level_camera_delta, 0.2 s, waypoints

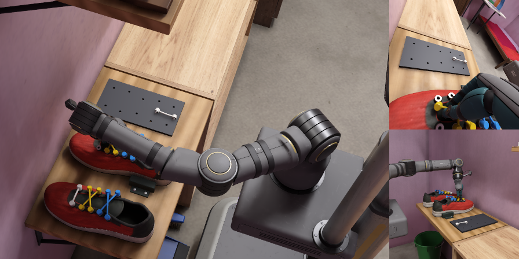R -69 1429 878, -22 97 3, 83 18 52, 0, tips 12 33 106, 13 46 106, 6 37 62. Base. Camera 1515, 9 84 54, 99 -11 0

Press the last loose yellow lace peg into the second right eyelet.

R499501500t500508499i501495499 B500501500
